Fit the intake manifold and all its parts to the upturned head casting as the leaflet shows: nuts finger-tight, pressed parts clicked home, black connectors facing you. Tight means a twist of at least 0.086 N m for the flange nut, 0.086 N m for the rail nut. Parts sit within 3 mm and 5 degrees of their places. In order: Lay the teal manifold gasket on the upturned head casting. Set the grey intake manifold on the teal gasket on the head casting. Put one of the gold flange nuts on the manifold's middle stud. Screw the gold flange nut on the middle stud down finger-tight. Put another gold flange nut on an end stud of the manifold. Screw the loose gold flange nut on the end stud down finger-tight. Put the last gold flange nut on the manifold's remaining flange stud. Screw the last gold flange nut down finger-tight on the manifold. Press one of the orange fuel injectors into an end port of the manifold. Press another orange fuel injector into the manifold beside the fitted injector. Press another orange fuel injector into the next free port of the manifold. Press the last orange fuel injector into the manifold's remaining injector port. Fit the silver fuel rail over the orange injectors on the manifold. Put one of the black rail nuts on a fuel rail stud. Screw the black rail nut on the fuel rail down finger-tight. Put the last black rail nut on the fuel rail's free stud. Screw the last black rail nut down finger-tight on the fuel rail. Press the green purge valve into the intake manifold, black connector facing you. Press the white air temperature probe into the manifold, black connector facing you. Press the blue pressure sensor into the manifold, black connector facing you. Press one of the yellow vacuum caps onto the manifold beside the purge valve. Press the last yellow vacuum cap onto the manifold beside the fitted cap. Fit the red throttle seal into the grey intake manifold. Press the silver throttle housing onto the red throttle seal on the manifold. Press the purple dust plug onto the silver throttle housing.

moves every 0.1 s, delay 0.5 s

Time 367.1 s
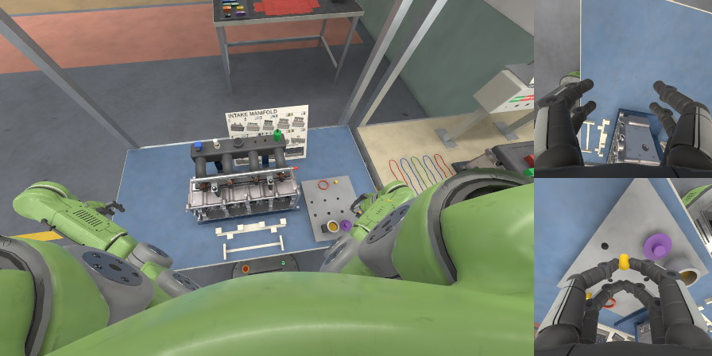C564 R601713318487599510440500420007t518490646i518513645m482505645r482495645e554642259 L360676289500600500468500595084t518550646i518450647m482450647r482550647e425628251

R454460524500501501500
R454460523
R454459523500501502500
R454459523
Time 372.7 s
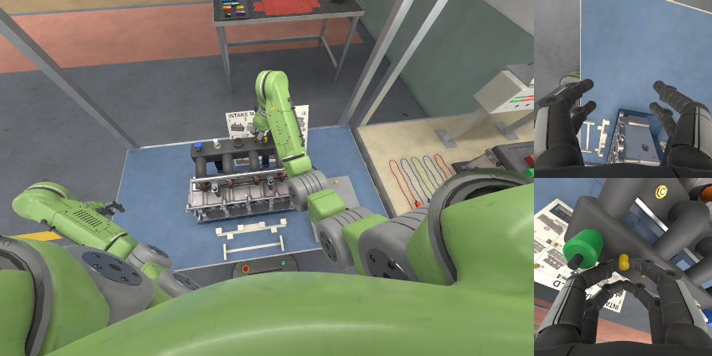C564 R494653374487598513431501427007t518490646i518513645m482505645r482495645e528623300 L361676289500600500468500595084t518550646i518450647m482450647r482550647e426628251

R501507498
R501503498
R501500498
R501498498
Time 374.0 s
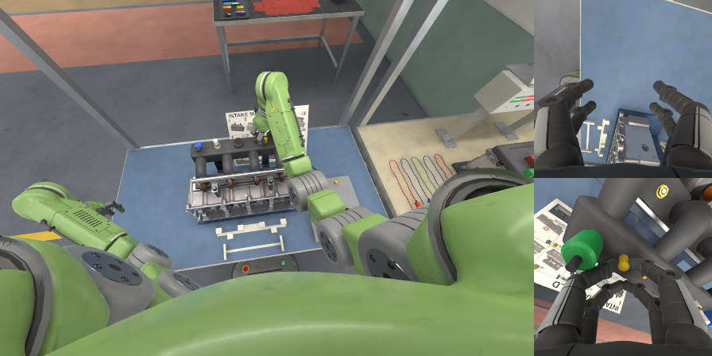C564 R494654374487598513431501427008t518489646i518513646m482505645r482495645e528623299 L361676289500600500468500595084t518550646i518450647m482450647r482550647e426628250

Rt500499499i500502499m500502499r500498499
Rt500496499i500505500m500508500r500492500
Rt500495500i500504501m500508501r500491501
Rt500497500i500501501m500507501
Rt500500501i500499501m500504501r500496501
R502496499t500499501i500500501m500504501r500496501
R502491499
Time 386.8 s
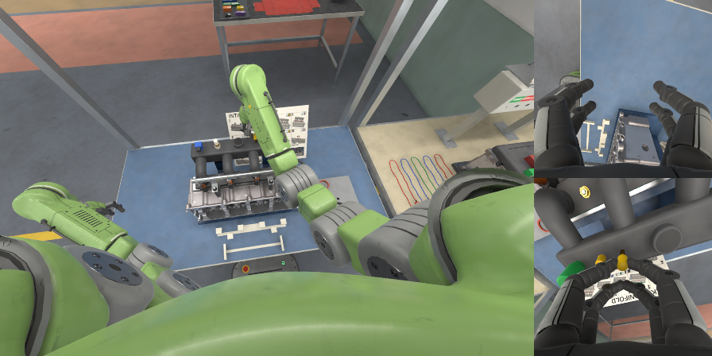C564 R488647373503598518401500517007t518488646i518511645m482505645r482496645e520618301 L361676289500600500468500595084t518550646i518450647m482450647r482550647e426628251

hold
R501501499
hold
hold
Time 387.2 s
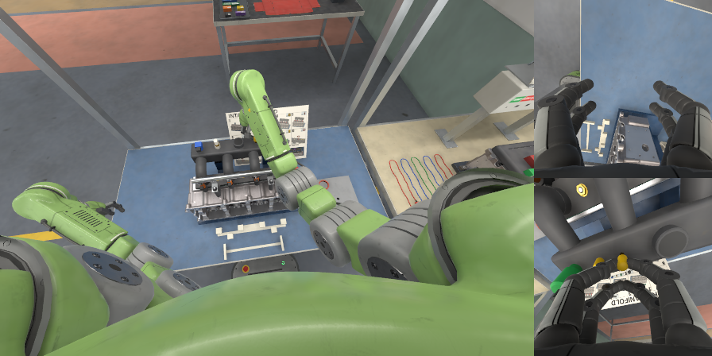C564 R488650374504598518401501517007t518488646i518511645m482505645r482496645e520620300 L361676289500600500468500595084t518550646i518450647m482450647r482550647e426628251

R502502499
R501506499
R501509499
R501510499
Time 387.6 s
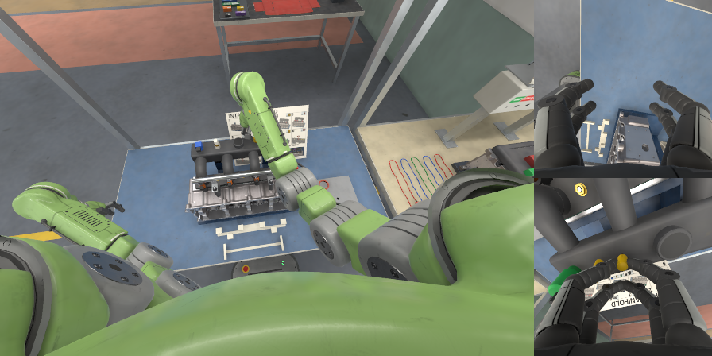C564 R488652373504598518401501517007t518488646i518511645m482505645r482496645e520620300 L361676289501600500468500595084t518550646i518450647m482450647r482550647e426628251

R502511499
R501512499
R501512499
hold
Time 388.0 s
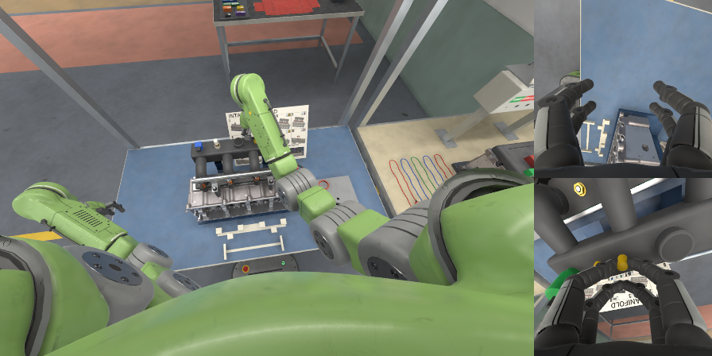C564 R488653374504598518401501517007t518488646i518511645m482505645r482496645e520621300 L361676289500600500468500595084t518550646i518450647m482450647r482550647e426628251

R502507499
R502504499
R502501499
R502498499
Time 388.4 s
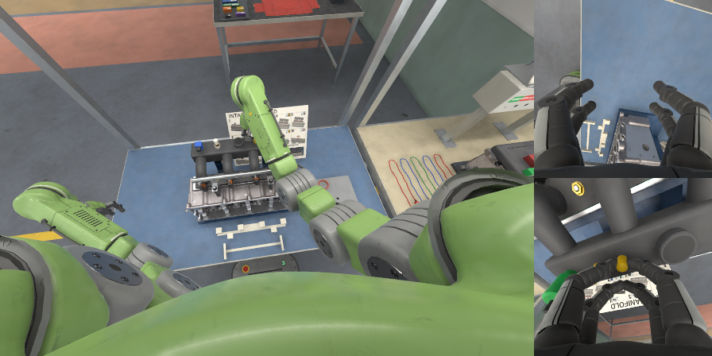C564 R488654375504598519401500517007t518488646i518511645m482505645r482496645e520621301 L360676290500600500467500595084t518550646i518450647m482450647r482550647e426628252

hold
hold
Rt500520490i500472485m500474484r500526484
R501499499t500507497i500490496m500490495r500510495
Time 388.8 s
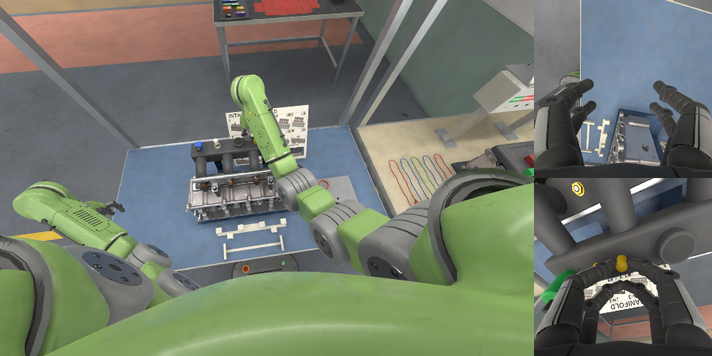C564 R488654374504598518401501517007t518487646i518510645m482505645r482496645e520621300 L361676290500600500468500595084t518550646i518450647m482450647r482550647e426628251

Rt500499500i500500501m500501500r500499500
Rt500499500i500501500m500501500r500499500
Rt500499500i500501500m500501500r500499500
Rt500499499i500502499m500501499r500499499
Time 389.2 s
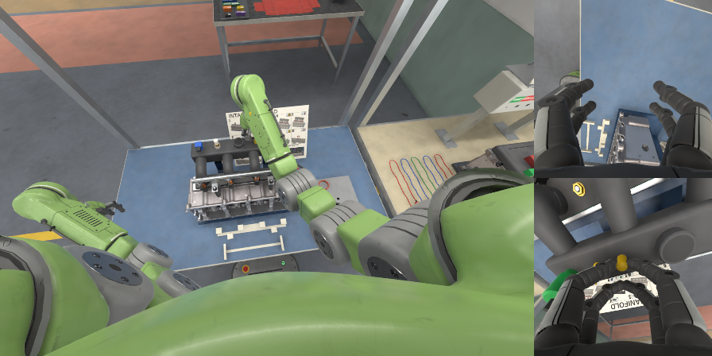C564 R488654374504598518401501517007t518488646i518511645m482505645r482496645e521621300 L361676289501600500468500595084t518550646i518450647m482450647r482550647e426628251

Rt500497499i500503499m500503499r500497499
Ri500503500
Rm500504500r500496500
Rt500501501i500501501m500507501r500493501
R502498498t500498501i500504501m500509502r500490502
R502493499t500492501i500510501m500513502r500486502
R502486499t500486501i500515501m500516501r500483501
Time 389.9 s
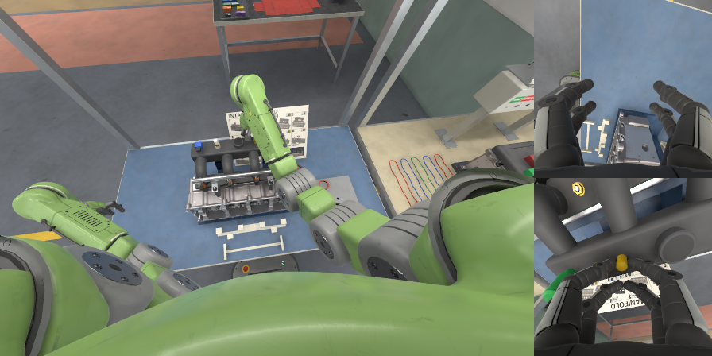C564 R488654374504598518401501517014t518484646i518514645m482508645r482492645e521621300 L361676289500600500468500595084t518550646i518450647m482450647r482550647e426628251

R503477499t500488500i500513500m500513500
R506469498499500500500r500492500
R517468496499499500500m500504500
R531472493498497500500
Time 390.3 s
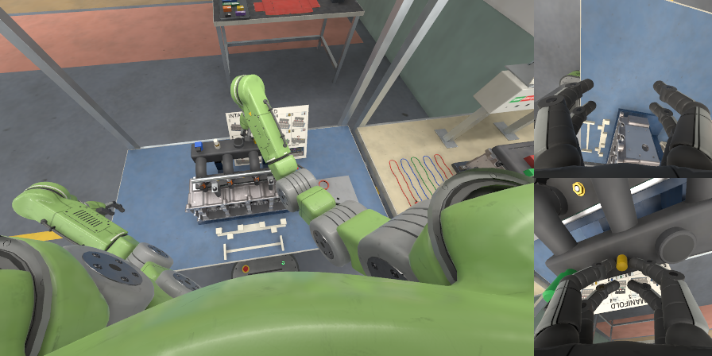C564 R488653373504598518401501517019t518482646i518517646m482515646r482485646e521621299 L361676289500600500468500595084t518550646i518450647m482450647r482550647e426628251

R547482490497495500500
R560491488496494500500
R565502486495494500500
R564511486495494500500
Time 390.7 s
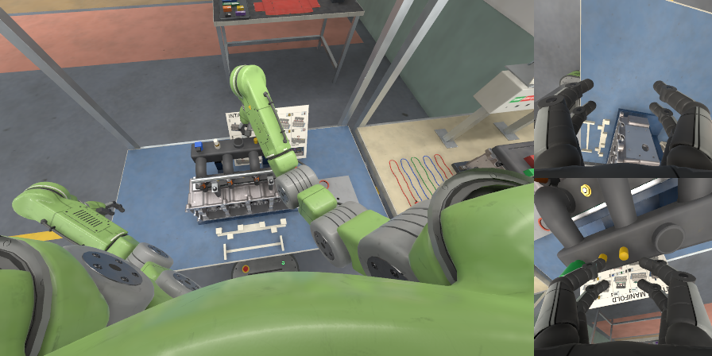C564 R489645373504598518401501517047t518468647i518531647m482531647r482469647e520617301 L361676289501600500468500595084t518550646i518450647m482450647r482550647e426628251

R557526488496494500500
R549539490497495500500
R542550491497496500500
R538555492497496500500
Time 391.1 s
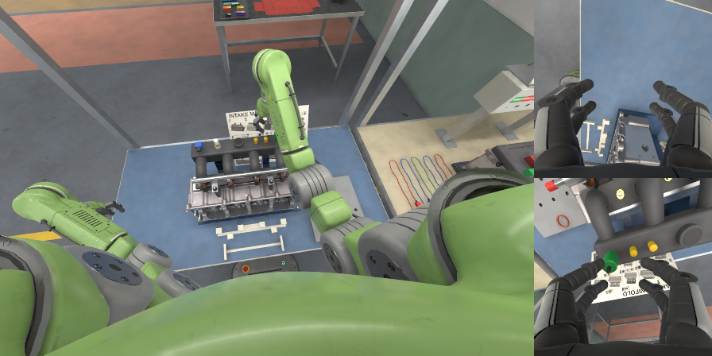C564 R510637369502599514400501510049t518467647i518532646m482532647r482468647e533612295 L361676289501600500468500595084t518550646i518450647m482450647r482550647e426628251

R536559492498496499500
R535559492499497499500
R534559492499497500500
R534559492498497500500
